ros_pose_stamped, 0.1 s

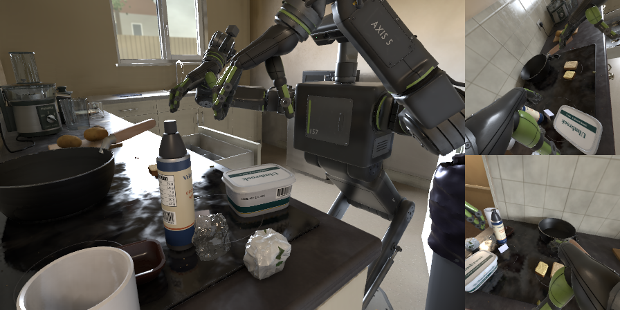R 488 -100 344, 9 49 -87, 99 -14 2, 96, tips 15 -32 111, 21 125 111, 4 126 112, -13 126 109, -30 122 87. L 541 154 368, 0 0 -100, -69 73 0, 96, tips 15 12 123, 21 -106 124, 4 -106 125, -13 -107 122, -28 -104 102. Camera 856 514 445, -56 -77 -31, -80 60 -2
right_pose: {position: {x: 0.4882, y: -0.1000, z: 0.3439}, orientation: {x: -0.726, y: -0.637, z: -0.202, w: 0.161}}
right_gripper: {position: 0.0960}
right_thumb: {thumb_x: 0.0148, thumb_y: -0.0321, thumb_z: 0.1109}
right_index: {index_x: 0.0209, index_y: 0.1254, index_z: 0.1112}
right_middle: {middle_x: 0.0038, middle_y: 0.1263, middle_z: 0.1124}
right_ring: {ring_x: -0.0126, ring_y: 0.1265, ring_z: 0.1086}
right_little: {little_x: -0.0296, little_y: 0.1218, little_z: 0.0874}
left_pose: {position: {x: 0.5411, y: 0.1539, z: 0.3680}, orientation: {x: 0.369, y: -0.930, z: 0.001, w: 0.001}}
left_gripper: {position: 0.0960}
left_thumb: {thumb_x: 0.0150, thumb_y: 0.0120, thumb_z: 0.1231}
left_index: {index_x: 0.0211, index_y: -0.1056, index_z: 0.1242}
left_middle: {middle_x: 0.0040, middle_y: -0.1062, middle_z: 0.1253}
left_ring: {ring_x: -0.0126, ring_y: -0.1069, ring_z: 0.1215}
left_little: {little_x: -0.0282, little_y: -0.1044, little_z: 0.1022}

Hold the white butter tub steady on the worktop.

right_pose: {position: {x: 0.4836, y: -0.0797, z: 0.3254}, orientation: {x: -0.726, y: -0.619, z: -0.235, w: 0.187}}
right_thumb: {thumb_x: 0.0148, thumb_y: -0.0323, thumb_z: 0.1108}
right_index: {index_x: 0.0209, index_y: 0.1259, index_z: 0.1109}
right_middle: {middle_x: 0.0038, middle_y: 0.1260, middle_z: 0.1126}
right_ring: {ring_x: -0.0127, ring_y: 0.1264, ring_z: 0.1087}
right_little: {little_x: -0.0295, little_y: 0.1221, little_z: 0.0871}
left_pose: {position: {x: 0.5373, y: 0.1510, z: 0.3598}, orientation: {x: 0.298, y: -0.955, z: 0.001, w: 0.002}}
